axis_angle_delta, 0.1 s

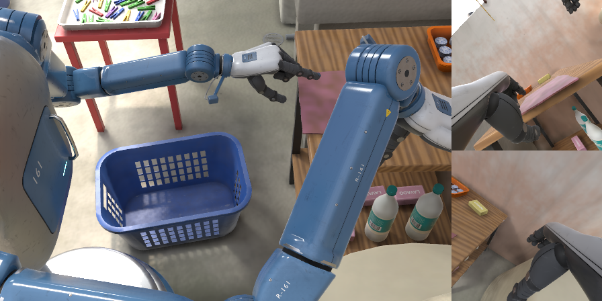R 863 23 1067, 0 0 -100, 100 0 0, 136, tips 21 -15 175, 30 148 177, 6 149 178, -18 150 173, -40 147 146. L 677 473 808, 70 1 -72, -72 -1 -70, 63, tips 21 -16 177, 22 -140 179, 9 -62 105, -14 -57 94, -30 -55 85. Camera 538 -541 1830, -4 61 -79, 100 1 -5

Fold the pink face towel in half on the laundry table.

right position: 0.0 0.0 0.0; rotation: 0.68 -0.74 -0.01 0.1
left position: 0.9 0.0 -0.5; gripper: 6.2; thumb: 0.0 -0.1 0.0; index: 0.0 -0.3 0.0; middle: 0.0 0.0 0.0; ring: 0.0 0.0 0.0; little: 0.0 0.0 0.0
